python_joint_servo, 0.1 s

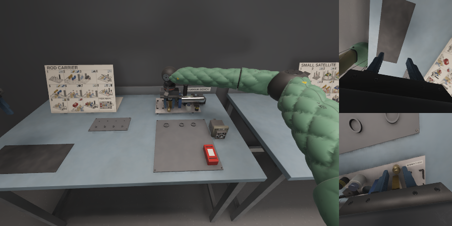R joints 91 24 -97 89 -89 83 -118, 837 3 49, 0 0 -100, -3 100 0, 38. L joints 75 96 -63 117 97 -100 -65, 527 638 215, 0 0 -100, 100 6 0, 62. Torso joints 620. Base. Head 0 38. Camera 148 6 536, 79 0 -62, 0 -100 0
right.servo_j([1.589, 0.427, -1.689, 1.550, -1.557, 1.449, -2.051])
right.gripper.move(0.038)
left.servo_j([1.317, 1.682, -1.101, 2.049, 1.694, -1.742, -1.129])
left.gripper.move(0.062)
torso.move(0.620)
base.move(0.000, 0.000, 0.000)
head.move(-0.003, 0.658)

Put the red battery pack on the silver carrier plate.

right.servo_j([1.612, 0.479, -1.681, 1.642, -1.547, 1.469, -1.876])
right.gripper.move(0.072)
left.servo_j([1.317, 1.682, -1.101, 2.050, 1.694, -1.743, -1.128])
